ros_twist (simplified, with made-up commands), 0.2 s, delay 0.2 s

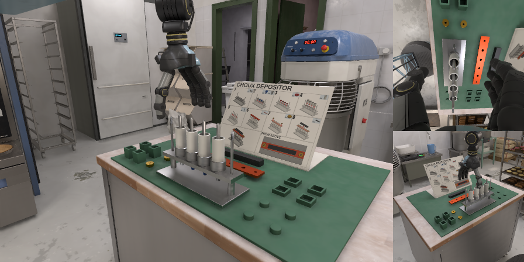R 567 209 1140, 7 0 -100, 98 -18 7, 139, tips 0 -83 177, 30 79 179, 0 80 178, -30 79 179. Camera -15 -260 1277, 78 56 -28, 58 -82 -2

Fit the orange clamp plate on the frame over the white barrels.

twist: {linear: {x: 0.109, y: -0.067, z: 0.005}, angular: {x: 0.00, y: 0.05, z: 0.00}}
gripper: {position: 0.112}
thumb: {thumb_x: 0.000, thumb_y: 0.019, thumb_z: 0.003}
index: {index_x: 0.000, index_y: -0.034, index_z: 0.002}
middle: {middle_x: 0.000, middle_y: -0.035, middle_z: 0.002}
ring: {ring_x: 0.000, ring_y: -0.032, ring_z: 0.002}
